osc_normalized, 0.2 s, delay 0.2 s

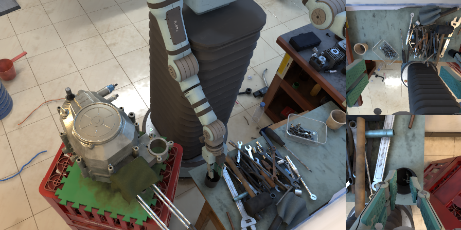R 428 -169 641, 29 0 -96, 0 -100 0, 23. L 552 212 1028, 0 0 -100, 0 -100 0, 120. Camera 731 -604 1740, -46 32 -83, 51 86 5

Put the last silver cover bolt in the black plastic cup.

[0.004, -0.001, 0.161, -0.007, 0.102, 0.000, -0.34, 0.000, 0.000, 0.000, 0.000, 0.000, 0.000, -1.00]
